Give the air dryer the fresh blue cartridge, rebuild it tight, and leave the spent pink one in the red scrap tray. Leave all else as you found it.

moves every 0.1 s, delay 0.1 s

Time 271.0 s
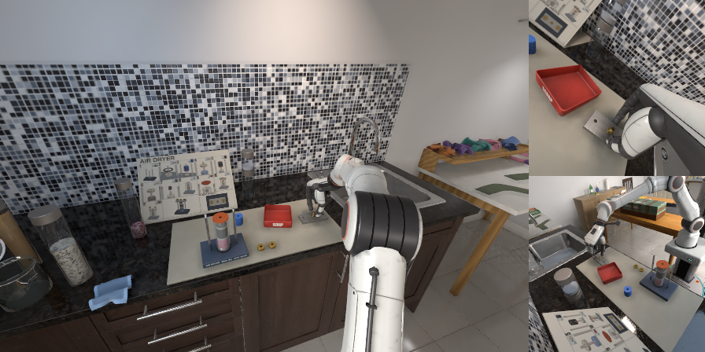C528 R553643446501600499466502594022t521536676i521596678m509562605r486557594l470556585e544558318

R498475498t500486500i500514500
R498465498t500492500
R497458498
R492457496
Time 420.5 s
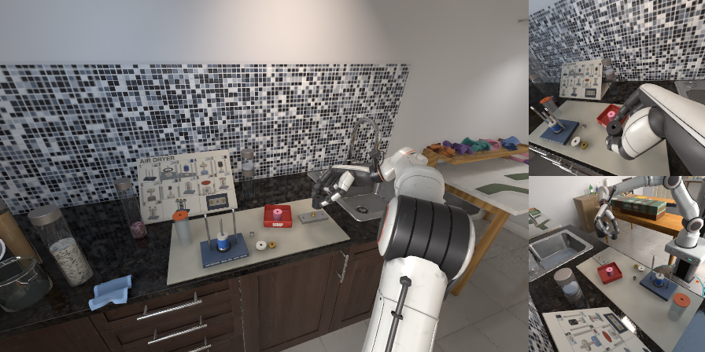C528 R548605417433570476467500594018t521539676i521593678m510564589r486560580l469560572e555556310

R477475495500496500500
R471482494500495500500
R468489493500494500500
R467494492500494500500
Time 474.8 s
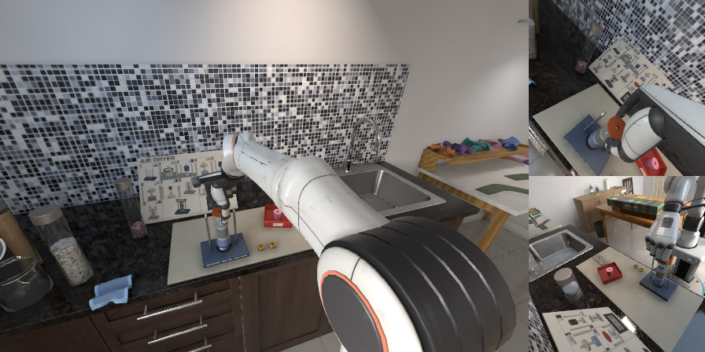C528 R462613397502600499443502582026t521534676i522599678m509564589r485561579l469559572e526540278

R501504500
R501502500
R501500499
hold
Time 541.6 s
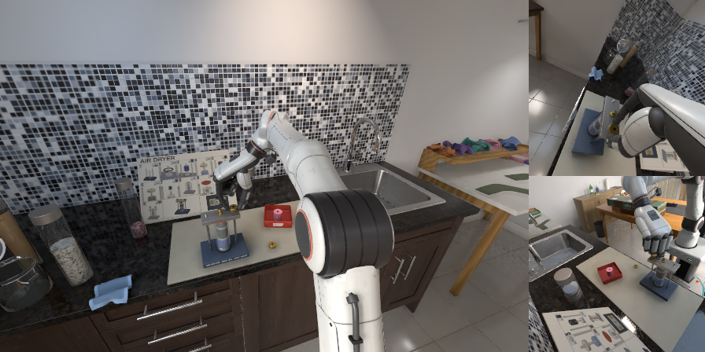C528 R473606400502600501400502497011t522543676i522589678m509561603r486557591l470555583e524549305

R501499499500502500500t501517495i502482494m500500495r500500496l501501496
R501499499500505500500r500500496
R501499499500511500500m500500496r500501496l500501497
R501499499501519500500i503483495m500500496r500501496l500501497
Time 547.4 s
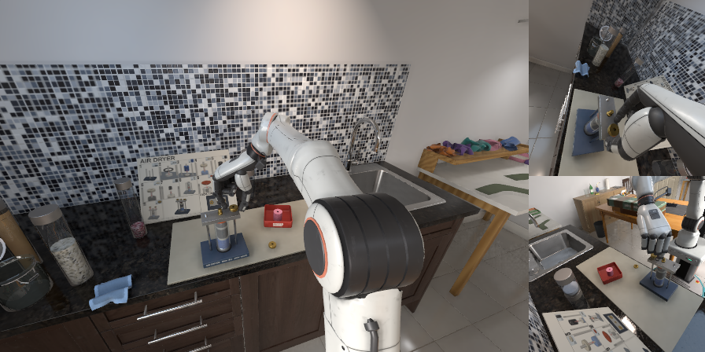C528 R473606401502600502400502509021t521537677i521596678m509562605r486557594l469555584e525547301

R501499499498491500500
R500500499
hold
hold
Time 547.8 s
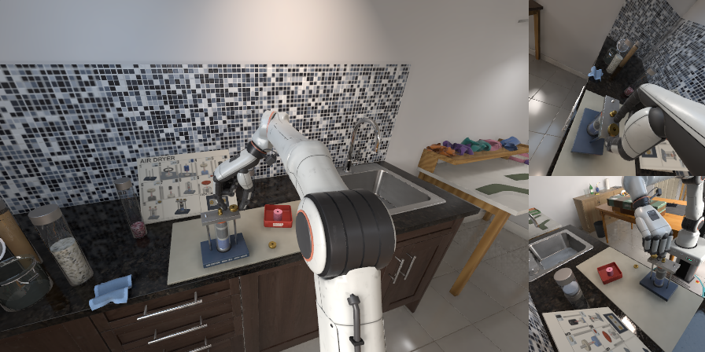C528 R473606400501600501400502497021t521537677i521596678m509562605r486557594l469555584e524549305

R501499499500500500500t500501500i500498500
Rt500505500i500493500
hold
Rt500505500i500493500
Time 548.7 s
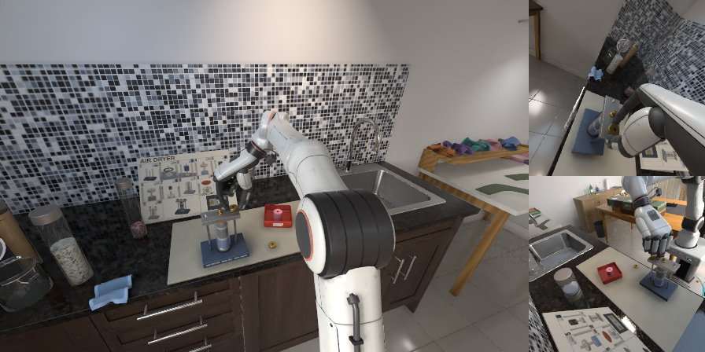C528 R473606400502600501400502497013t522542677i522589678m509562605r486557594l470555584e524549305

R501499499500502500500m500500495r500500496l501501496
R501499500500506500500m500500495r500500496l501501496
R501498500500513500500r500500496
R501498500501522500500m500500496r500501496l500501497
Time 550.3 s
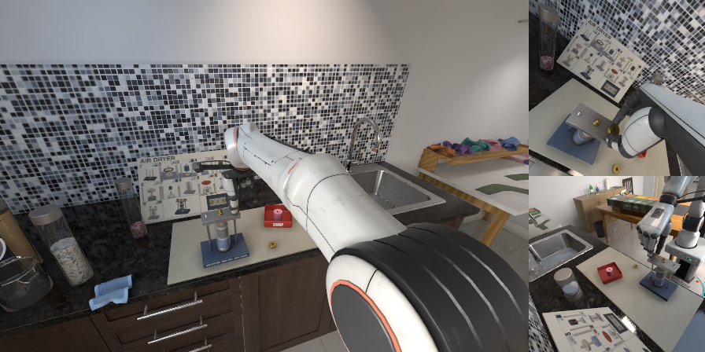C528 R473606401500600498482502598011t522544676i522588678m509564589r486561580l469560572e527540275

R502499499500532499500
R501499499500534499500
R501499499499534499500
R502499499499531498500
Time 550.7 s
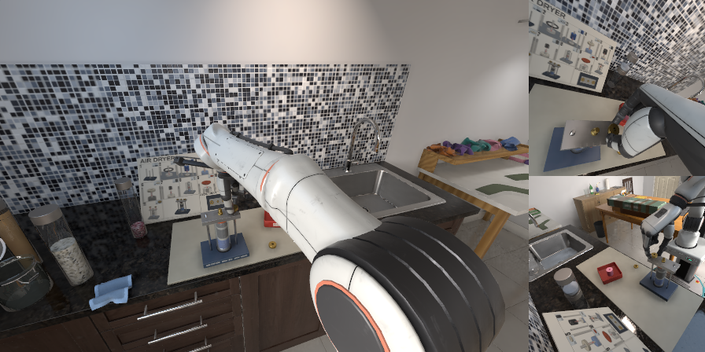C528 R473606402499600499531502595011t523543676i522588678m509564589r486561580l469560572e522541280

R501499499499524498500
R501499499499516499500
R501499499499509499500
hold
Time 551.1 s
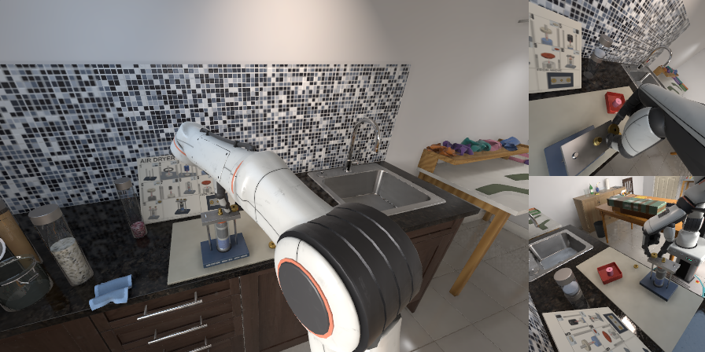C528 R474606402499600499561501580011t523543676i522588678m509564589r486561580l469560572e517543286

hold
R502499498500500500500
hold
hold
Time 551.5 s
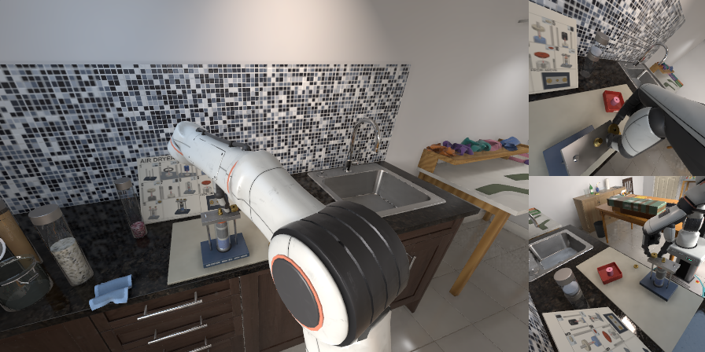C528 R474606402500600499562501579011t523543676i522588678m509564589r486561580l469560572e516543287

R501499499
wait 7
Rt500512497i501487496
Rt500504499i500495499
Rt500499500i500501500
Rt500499500
Rt500498500i500502500
Rt500498500i500502500
Rt500495500i500506500m500499502r500499502l500499502
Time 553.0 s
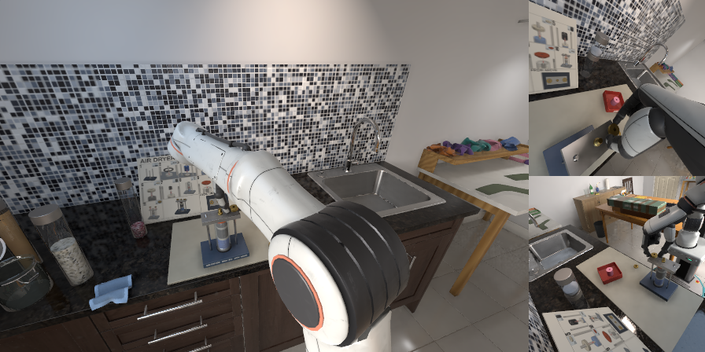C528 R474606402500600499562501579015t522541676i522591678m509564589r486561580l469560572e516543287

Rm500500503r500500505l500500504
Rt499497500i499504500m500498510r500499506l500498505
Rm499501510r500495507l501497508
Rm499501507r500496506
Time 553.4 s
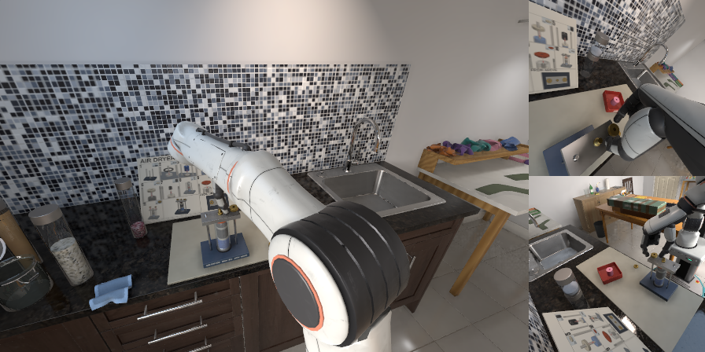C528 R474606402500600499562501579021t522537676i522596678m510562595r486560585l469558577e516543287

R501499499500496500500m499502505r500498506l500500504
R501499499500490500500m500500503r500501505l500500503
R502499499500480500500m500500503r500500503
R502499499500472501500m500500502r500500502
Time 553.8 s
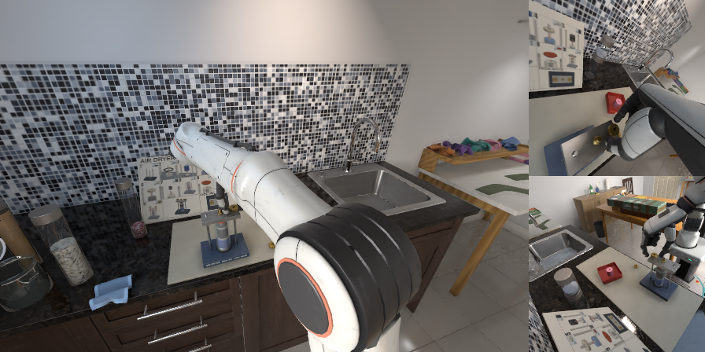C528 R473606402500600498552501585022t522536676i521597678m509563602r486557592l469556583e517543285

R502498498500467501500m500500502l501499501
R502498499500463501500m500499502
R501499499501465501500m500499502
R502499499501469502500m500499502
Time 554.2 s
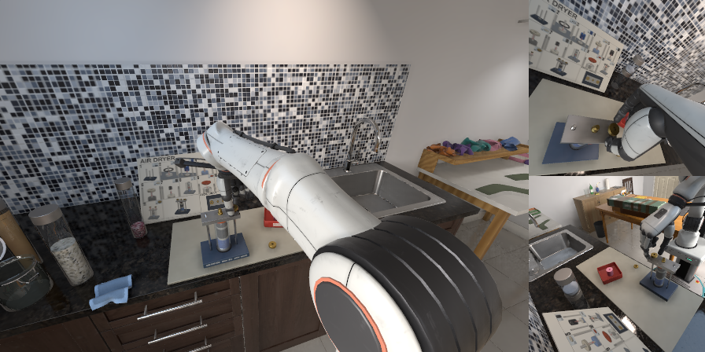C528 R473606402502600497497503600022t521536676i521597678m509562604r486557594l470555585e525540277

R501498499501471502500
R502498500501472502500
R502499499500473501500
R501499499500473501500
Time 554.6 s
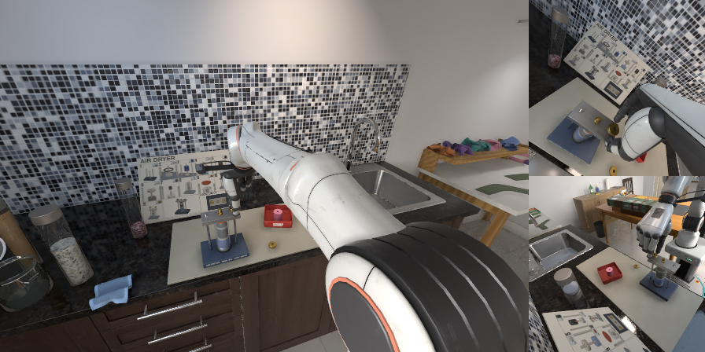C528 R473606401503600499454503589021t521536676i521597678m509561605r486557594l470555585e527540276

R501499500500472502500
R501499500500471502500
R501500500499472502500
R501500499499469501500
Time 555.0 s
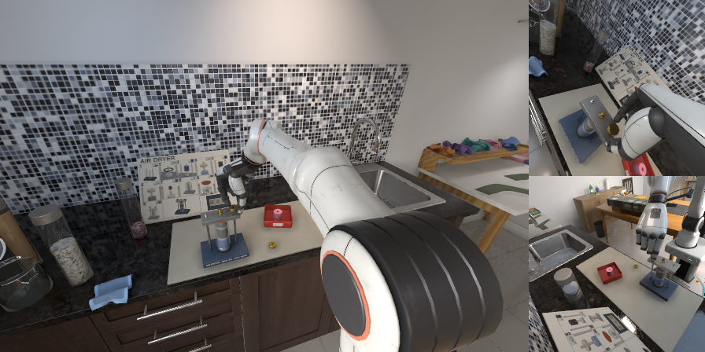C528 R473606401502600500421502561021t521536676i521597678m509561605r486557594l470555585e526541284

R501500499499466501500
R501499499499466501500
R501499500498467501500
R500500499498473500500
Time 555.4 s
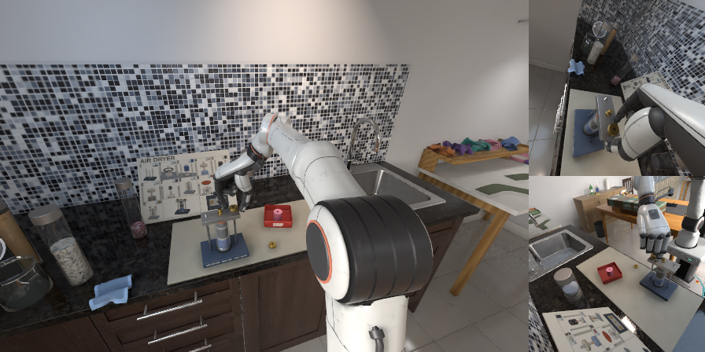C528 R473606401502600502402502521021t521536676i521597678m509561605r486557594l470555585e525544294

R500501499498482500500
R501499498499490500500
R501499499
hold
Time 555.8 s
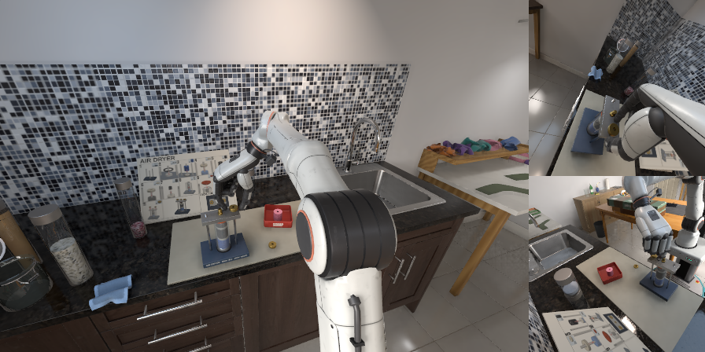C528 R473606400502600502400502496021t521536676i521597678m509561605r486557594l470555585e524549305

hold
Rt500504500i500494499
hold
Rt500504500i500494500
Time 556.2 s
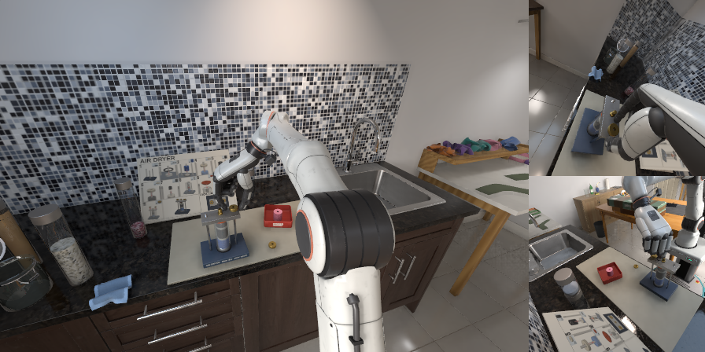C528 R473606400502600501400502497017t522539676i522593678m509561605r486557594l470555585e524549305

Rt500503500i500496500
Rt500503500i500496500
Rt500503500i501495500
Rt500502499i500497499
Rt500508498i501491497m500500497r500501497l500501497
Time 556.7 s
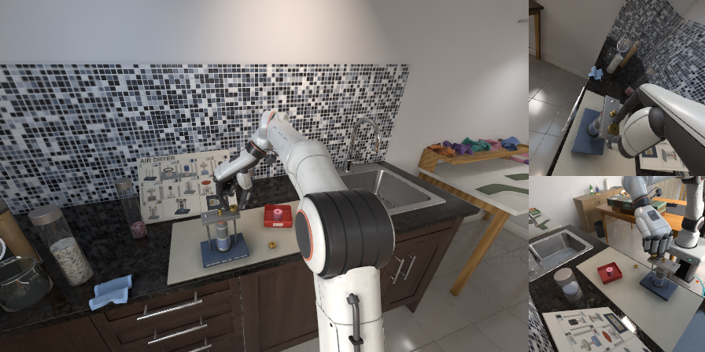C528 R473606400502600501400502497012t522542676i522589678m509562605r486557593l470556584e524549305

Rt501514496i502485495m500499495r500500496l501500496
Rt501516496i502484495r500500496l501501496
R501499499500502500500t501516496m500500495r500500496l501501496
R501499499500506500500m500500495r500500496l501501496
R501499499500513500500t502516496r500500496
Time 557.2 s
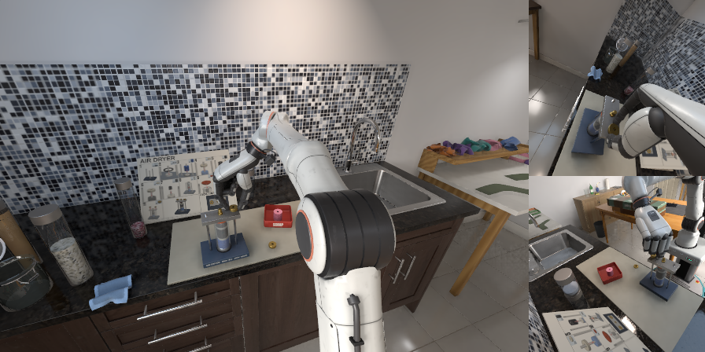C528 R473606400502600501400502501010t521543676i522588678m509562598r486557587l470557579e524548304

R501499499500521500500m500500496r500501496l500501497
R501499499501528500500m500500496r499501496l500501497
R501499499501533500500
R501499499501535500500m500500496r499501497l500501497
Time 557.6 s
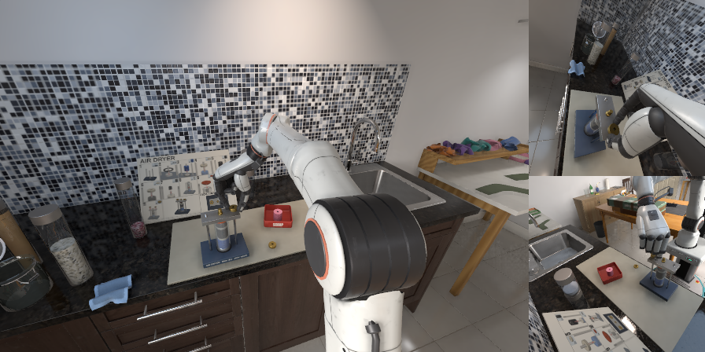C528 R473606401502600499406503534010t521543676i522588678m509562594r486558583l470558575e525545296

R501499499502533500500
R502499499502531500500m500501497r500502498l500501498
R501499499502529500500
R501499499502528499500m500502498r500502498
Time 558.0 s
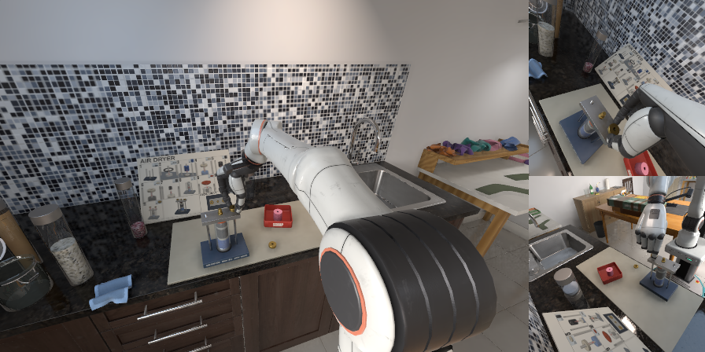C528 R473606401501600498434502575010t522543676i522588678m510562590r486559581l469559573e527541282

R501499499501527499500
R501499499501527499500
R501499499501528499500
R501499499501528499500
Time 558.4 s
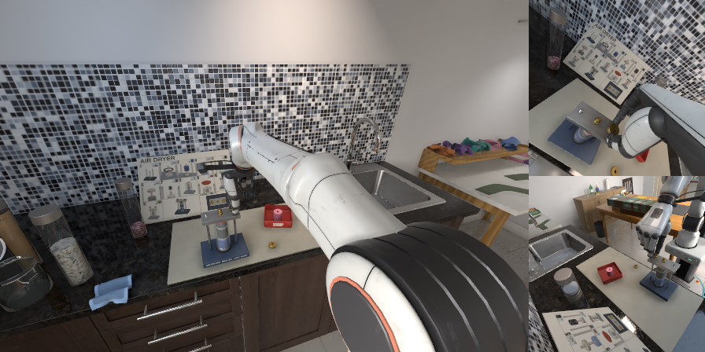C528 R473606401500600498475502597011t522543676i522588678m510564589r486560580l469559572e527540275

R501499500501529499500
R501499500500531499500
R501499500500534499500
R501499500500535498500
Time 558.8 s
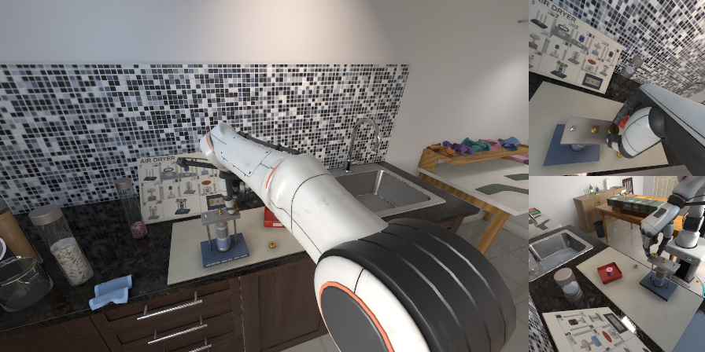C528 R473606402499600498523502597011t522543676i522588678m510564589r486560580l469559572e524541278

R501499500500532498500
R500500500499526498500
R500500499499517499500
R501499499499510499500
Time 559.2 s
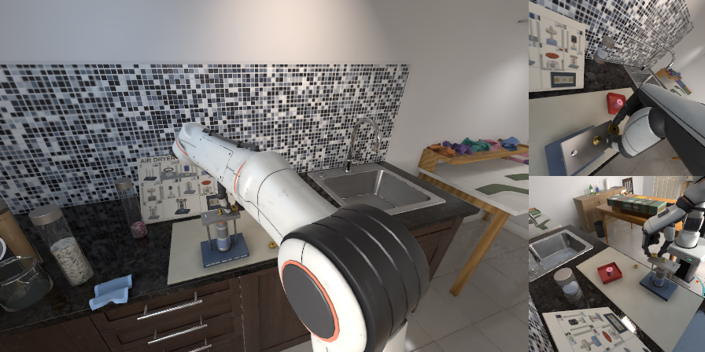C528 R473606402499600499557502582011t521543676i522588678m510564589r486560580l469559572e518542284

R501499499
hold
R501499499500500500500
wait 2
Rt501509498i501490498
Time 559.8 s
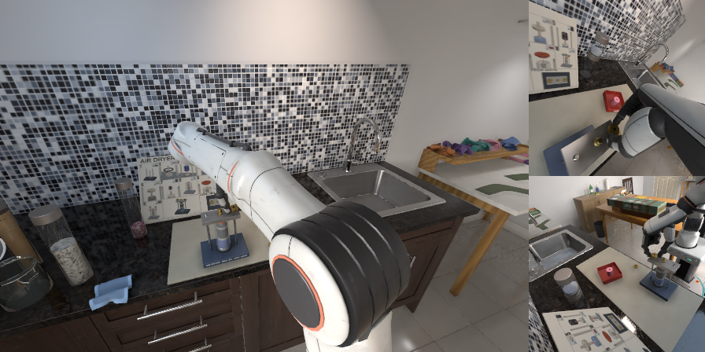C528 R474606402499600498562502579012t521543676i522589678m510564589r486560580l469559572e516543287

Rt500502500i500498500
Rt500499500i500501500
Rt500499500i500501500
Rt500498499i500502499
Rt500497500i500502500
Rt500496500i500504500
Rm500500502r500499501l500499501
Ri500503500m500499507r500500505l500498505
Rm499499508r500498505l500498504
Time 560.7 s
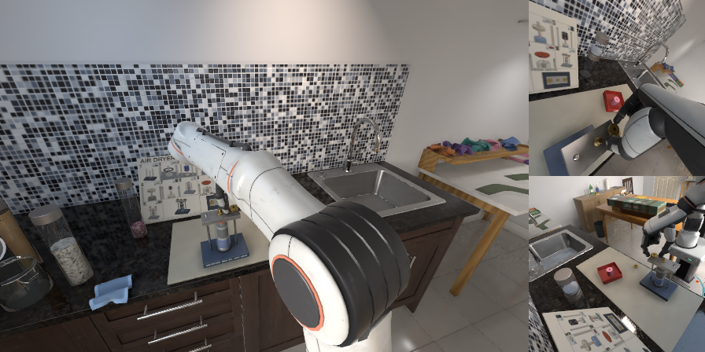C528 R474606402499600498562502579020t521538676i522594678m510564590r486560580l469559573e516543287

R501499499500499500500i500501500r500498510l501498508
R501499499500494500500m500497506l501499505
R502499499500487500500m500498506r500499506l501500504
R502499499500478500500t500499500r500500503l500500502
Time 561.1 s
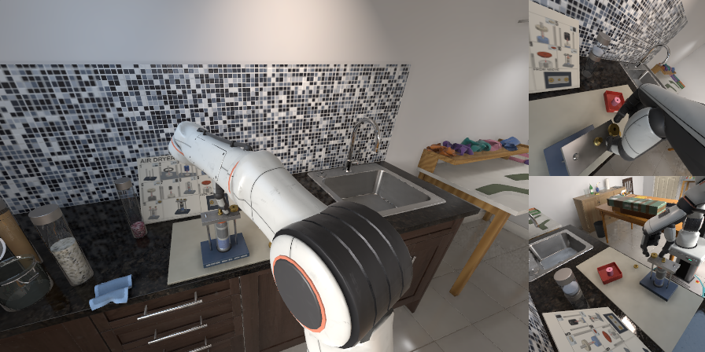C528 R473606402500600498556502583019t521538676i522596678m509561599r486557590l469556581e518543285

R501499499500470501500m500500503r500500503l500500502
R502498499501465501500m500501503l500500502
R502498499501464501500l501500502
R502499499501466501500
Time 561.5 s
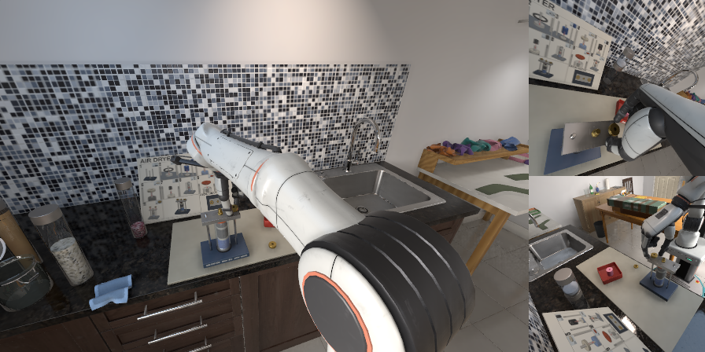C528 R473606402501600497519502598020t521537676i522596678m509560603r486557593l469556583e523541279

R502499499501469502500m500501502l501499501
R502498499501471502500
R502499499500473502500
R501499500500473501500
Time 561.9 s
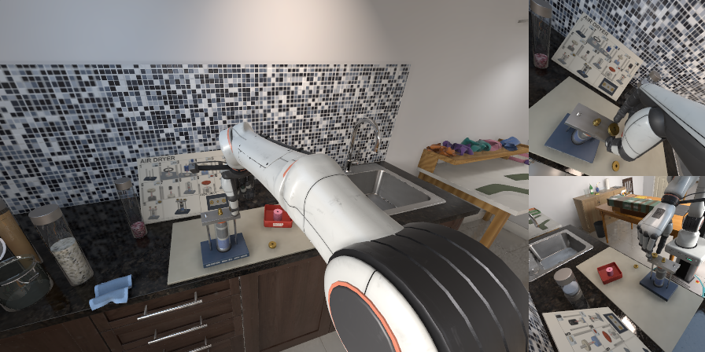C528 R473606401502600498466502594020t521537676i522596678m509561605r486557594l470555584e527540276

R501499500500473501500
R501499500500472502500
R501498500500471502500
R501499499499470501500
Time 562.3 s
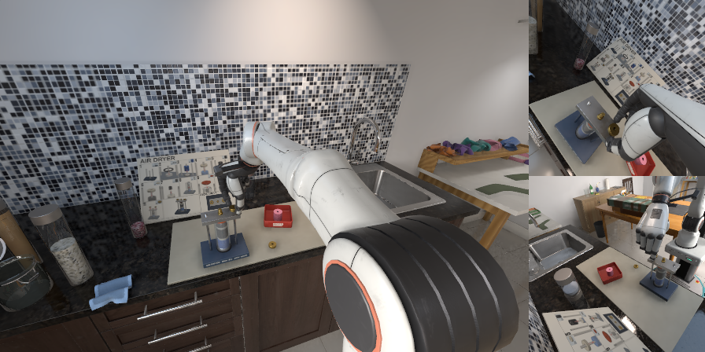C528 R473606401503600500434502575021t521537676i522596678m509561605r486557594l470555584e527541280

R501500499499468501500
R501500499499466501500
R501500499499466501500
R500500499498468501500
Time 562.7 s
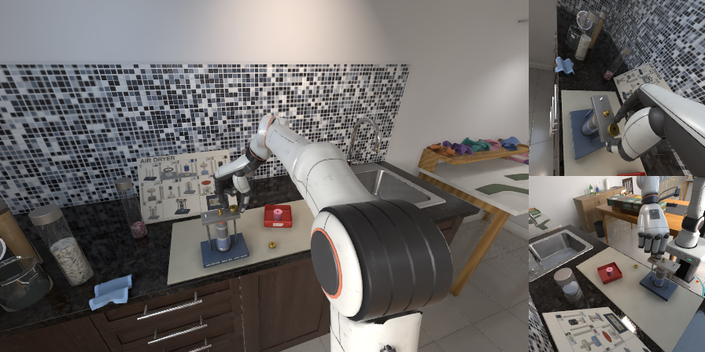C528 R473606401502600502404502529021t521537676i522596678m509561605r486557594l470555584e525545295

R501500499498476500500
R501500499498485500500
R501499498498492500500
R501499499499497500500
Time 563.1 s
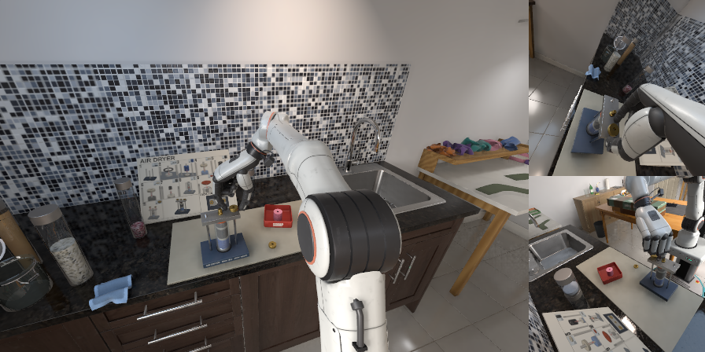C528 R473606400502600501400502498021t521537676i522596678m509561605r486557594l470555584e524549305

hold
hold
Rt500501500i499499500
Rt501504500i500495500
hold
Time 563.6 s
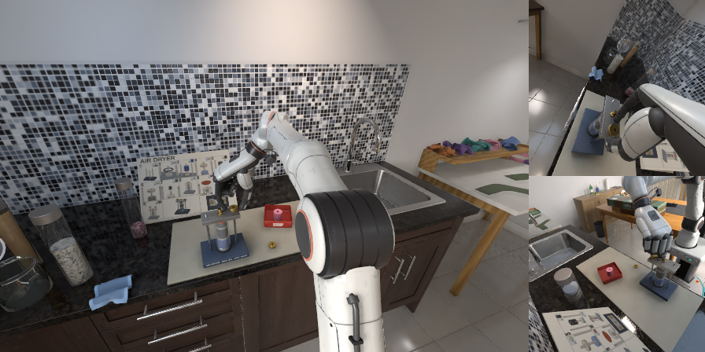C528 R473606400502600501400502496020t521537676i522596678m509561605r486557594l470555584e524549305

Rt500504500i500495500
Rt500503500i500495500
Rt500503500i500495500
Rt500499500i500498500
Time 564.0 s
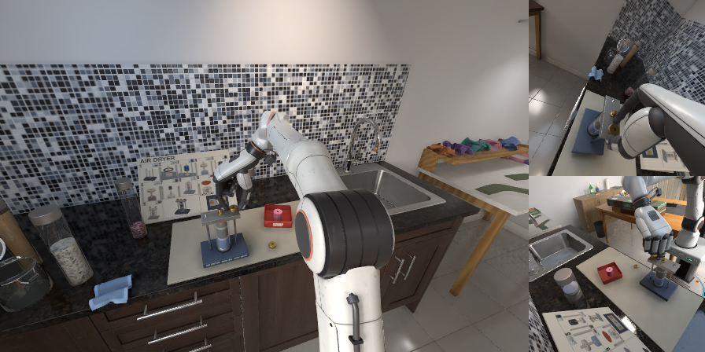C528 R473606400502600501400502497013t521541676i522590678m509561605r486557594l470555584e524549305

Rt500504499i500494498m499500499r500500499l500500499
Rt501511497i502488496m500500496r500500496l500500497
Rt502517495i503483494m500499495l501500496
Rt501516496m500500495r500500496l501501496
R501499499500503500500t501516496m500500495r500500496l501501496
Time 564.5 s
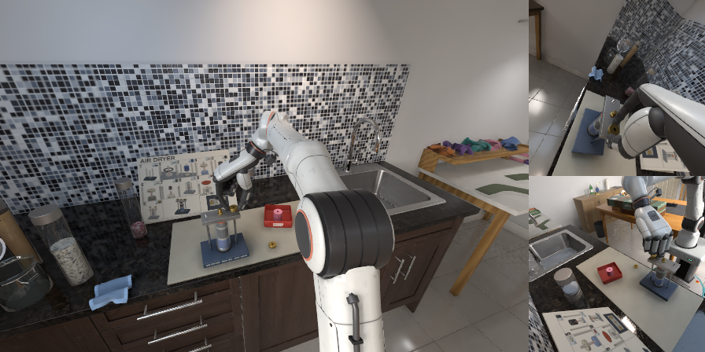C528 R473606400502600501400502497010t522543676i522588678m509561601r486557590l471556581e524549305

R501499499500508500500m500500495r500500496
R501499499500515500500m500500496r500501496l500501497
R502499499501523500500t502516496m500500496r500501496l500501497
R502499499501530500500t503516496m500500496r500501496l500501497
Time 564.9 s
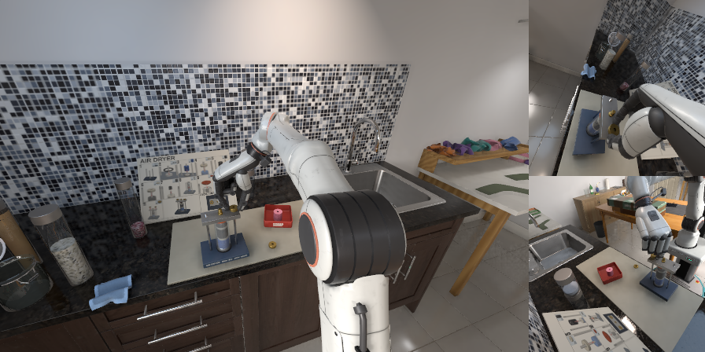C528 R473606400502600499402502519010t520543676i523588677m509562595r486558585l470557576e525546298

R501499500501534500500
R501499500501535500500m500501496r499501497l500501497
R502499499502533500500
R502499499502530500500
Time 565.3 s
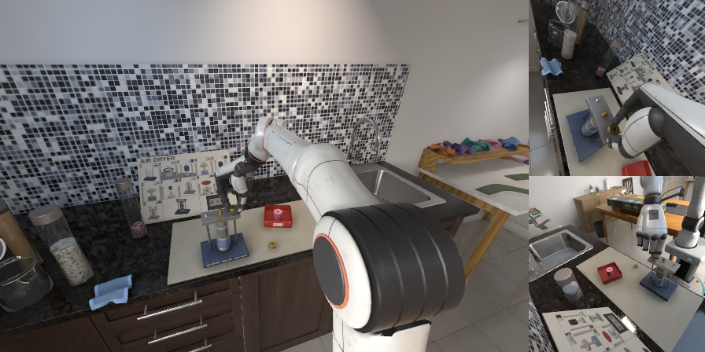C528 R473606401501600498424503565010t521543676i522588677m509563591r486559581l469558573e526541284

R501499499502528499500m500501498r500502498l500501499
R501499499502528499500
R502498499502527499500
R502499500501527499500
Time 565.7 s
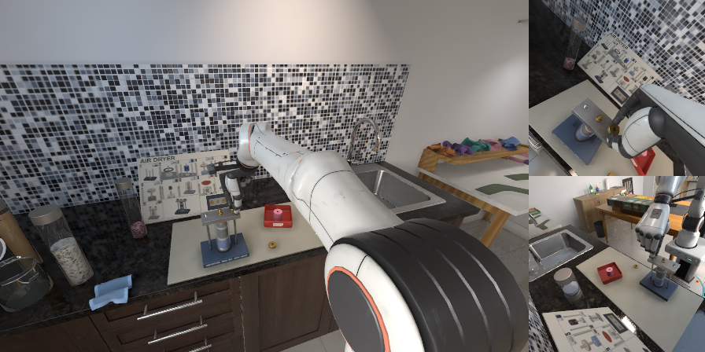C528 R473606401501600498454502589011t521544676i522588678m509564589r486560580l469559572e527540277

R501499500501528499500
R501499499501528499500
R502499499500529499500
R501499500500532499500
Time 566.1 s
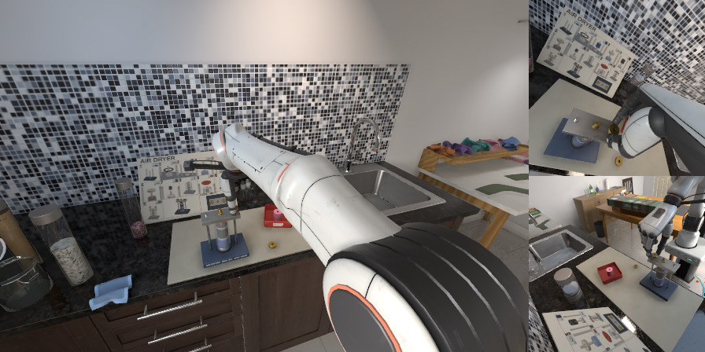C528 R473606402499600498501502600011t522544676i522588677m509564589r486560580l469559572e526540276

R501500500500535498500
R501499499500534498500
R501499499500531499500
R501500499499523499500
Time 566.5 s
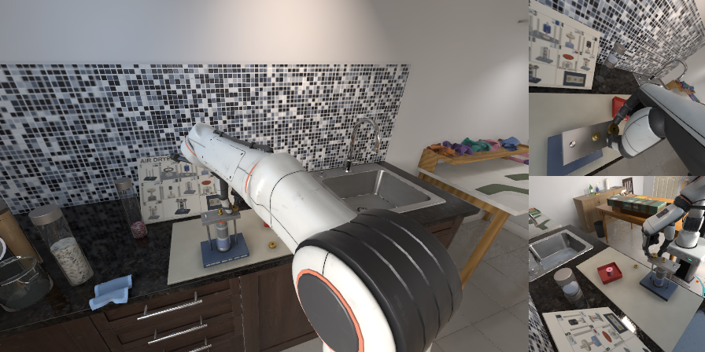C528 R474606402499600499545501589011t522543676i522588677m509564589r486560580l469559572e521541281

R501500500499515499500
R501499500499508499500
R501499499
hold
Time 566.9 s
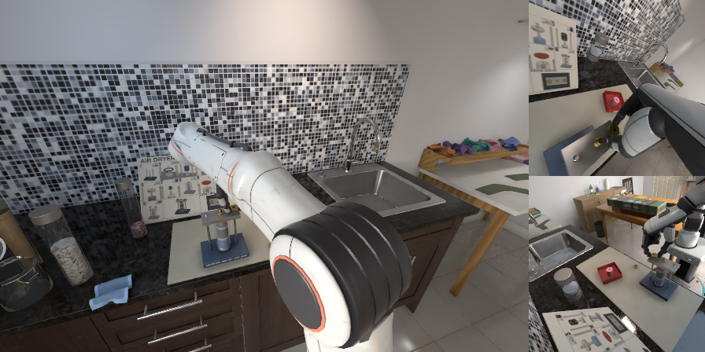C528 R474606402499600499562501578011t521543676i522588677m509564589r486560580l469559572e516543287

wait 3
R502499499
hold
hold
Rt502511497i501489497
Rt500503499i500497499
